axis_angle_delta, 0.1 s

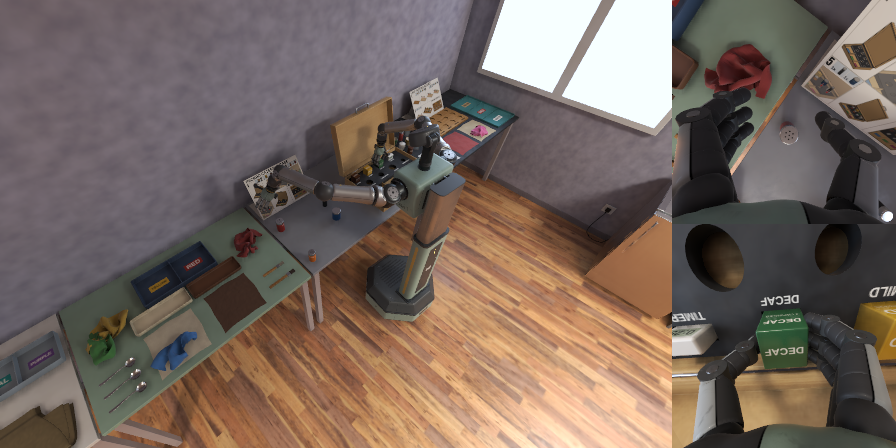R 639 -276 82, 0 0 -100, -7 100 0, 44, tips 0 -32 145, 23 30 147, 0 30 147, -23 30 147. L 630 718 263, 38 27 -88, 57 -82 0, 74, tips 0 47 145, 23 -45 146, 0 -45 146, -23 -45 146. Base. Camera -698 1185 1618, 52 -40 -76, -62 -79 -1

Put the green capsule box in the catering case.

right position: 0.0 0.0 -0.4; gripper: 3.0; thumb: 0.0 1.3 -0.3; index: 0.0 -0.7 -0.1; middle: 0.0 -0.7 -0.1; ring: 0.0 -0.7 -0.1
left position: 0.0 0.0 0.1; gripper: 7.5; thumb: 0.0 0.0 0.0; index: 0.0 0.0 0.0; middle: 0.0 0.0 0.0; ring: 0.0 0.0 0.0
base: 0.0 0.0 0.0
